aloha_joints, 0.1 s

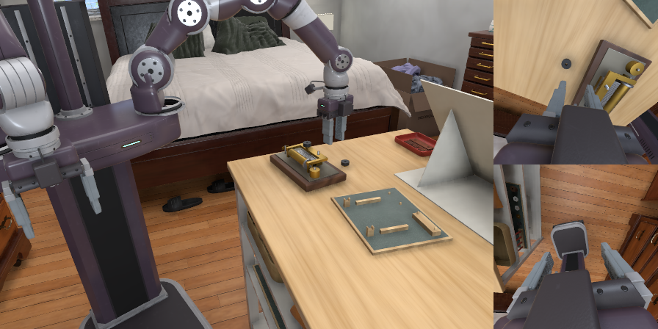R joints -15 3 27 119 0 31 15, 336 -112 185, 0 0 -100, 0 -100 0, 94. L joints 62 43 24 71 0 43 -65, 281 611 93, 0 0 -100, -4 -100 0, 37. Torso joints 702. Base. Camera 925 -123 505, -75 49 -45, 58 81 -7
[1.090, 0.746, 0.417, 1.234, 0.000, 0.748, -1.133, 0.40, -0.266, 0.050, 0.479, 2.080, 0.001, 0.533, 0.265, 1.00, 0.702, 0.000, 0.000, 0.000]

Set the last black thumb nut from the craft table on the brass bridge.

[1.085, 0.795, 0.401, 1.187, -0.001, 0.758, -0.823, 0.40, -0.266, 0.050, 0.479, 2.080, 0.000, 0.534, 0.265, 1.00, 0.702, 0.000, 0.000, 0.000]
